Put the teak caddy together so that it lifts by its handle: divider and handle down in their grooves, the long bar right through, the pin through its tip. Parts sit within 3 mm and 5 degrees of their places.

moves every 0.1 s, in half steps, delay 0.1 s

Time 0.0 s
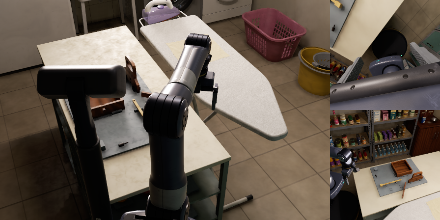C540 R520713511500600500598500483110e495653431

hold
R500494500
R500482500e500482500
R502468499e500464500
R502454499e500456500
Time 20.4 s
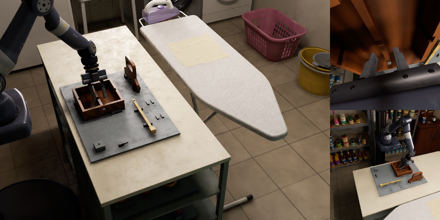C540 R420780616520586453592500539038e372660610

R549434563513510506500
R555440569517510508500
R555444569521508510500
R556444571524504511500
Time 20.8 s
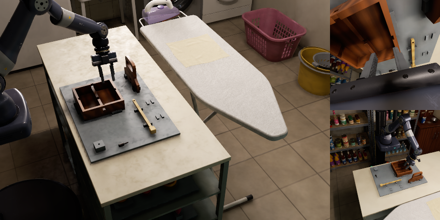C540 R432766631511592464594501533038e374660609

R554444575525500510500
R553444573528498510500
R555442576531492511500
R555450572530490509500
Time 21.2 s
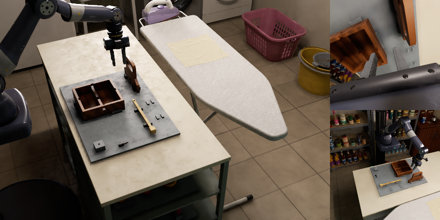C540 R446752650503599487593502536038e379665609

R550466565529490507500
R536490548522492505500
R515516523511496502500
R503522505
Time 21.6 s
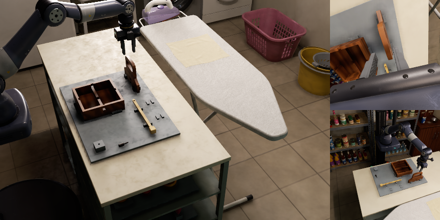C540 R452752659500600499591501541038e385673611

R499512498
hold
hold
hold
R501518497
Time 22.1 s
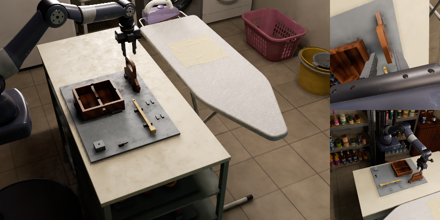C540 R452753659500600499591500541038e385674611

R501538497502500499500
R498548497
R495544496
R498534497
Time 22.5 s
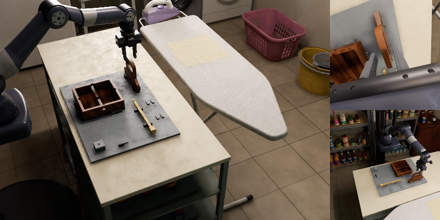C540 R452762659500600500591500541038e387676612

R499522498
R499510498
hold
hold
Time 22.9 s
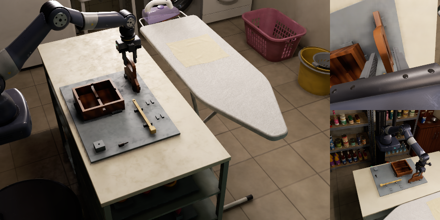C540 R452765659500600500591500541038e387678612

R498498497500500500462
hold
hold
hold
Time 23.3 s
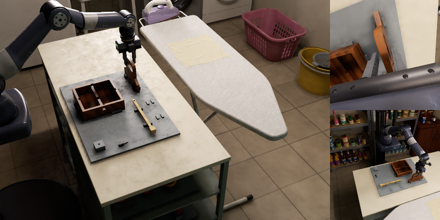C540 R452765659500600500591500541022e387677612

hold
hold
R499494498
R499472498
